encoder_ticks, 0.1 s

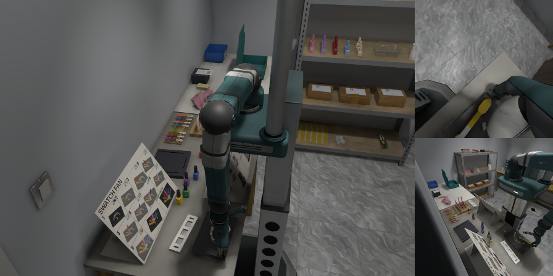R joints -85 75 113 -8 -9, 77 289 79, 4 -60 -80, -5 80 -60, 96, tips 15 -12 123, 21 106 124, 4 106 126. Torso joints 936. Base. Camera -74 1110 1193, 20 -77 -60, -97 -23 -3
1085,2903,3332,1957,1946,96,15,-12,123,21,106,124,4,106,126,936,0,0,2048

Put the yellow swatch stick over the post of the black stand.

1132,2902,3337,1953,2080,96,15,-13,123,20,105,124,4,105,125,936,0,0,2048
